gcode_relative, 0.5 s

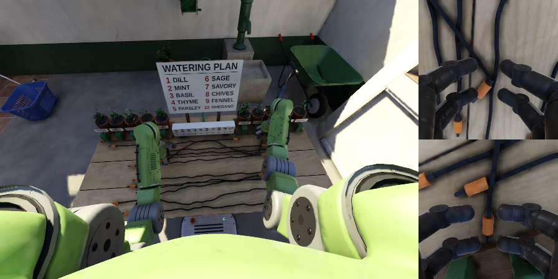R 540 -363 33, -3 1 -100, 34 94 0, 20, tips 19 -20 130, 18 16 129, -18 16 129, -18 -16 129. L 431 220 46, 0 -2 -100, -100 -9 0, 22, tips 18 19 146, 18 -19 147, -18 -19 146, -18 19 146. Base. Camera 102 -5 757, 53 -3 -85, -6 -100 0

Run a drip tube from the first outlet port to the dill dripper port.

T1 G91 G1 X-1.4 Y-0.1 Z-12.3 A0.5 B1.8 C0.9 S21.2
T1 M100 (thumb) 0.0 -3.2 2.4
T1 M100 (index) 0.0 10.0 3.6
T1 M100 (middle) 0.0 10.0 3.6
T1 M100 (ring) 0.0 -10.0 3.6
T2 G91 G1 X0.0 Y0.0 Z0.0 A0.0 B0.0 C0.0 S22.1
